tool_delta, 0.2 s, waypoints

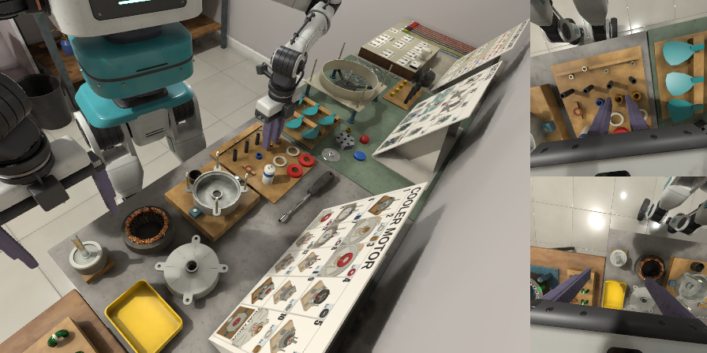R -259 484 249, 0 100 0, 64 0 77, 128. L 100 619 654, 0 100 0, 69 0 73, 32. Base. Camera 654, 10 76 64, 99 -13 0

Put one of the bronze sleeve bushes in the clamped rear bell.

R500500500 L500500508 B500500500
